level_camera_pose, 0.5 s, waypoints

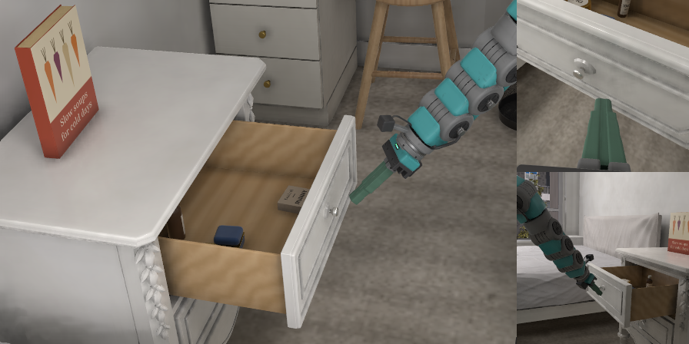R 103 999 1345, -72 68 -9, -12 0 99, 0. Camera 1072, -5 57 82, 100 9 0
R526750586428568491488500599000

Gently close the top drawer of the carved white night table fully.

R526751586428569492489500599001
